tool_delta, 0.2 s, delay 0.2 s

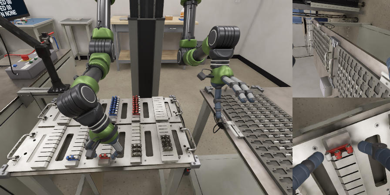R -142 467 278, -15 99 -1, -97 -14 17, 69, tips 0 -34 146, 12 31 147, -12 74 147. L 271 289 334, 6 47 -88, -3 88 47, 126, tips 0 75 145, 12 -74 147, -12 -74 147. Base. Camera 512, 1 61 80, 100 -2 0

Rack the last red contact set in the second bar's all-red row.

R499500500500500500492t500506500i500496500m500500500 L500500500i500500500m500500500 B500500500
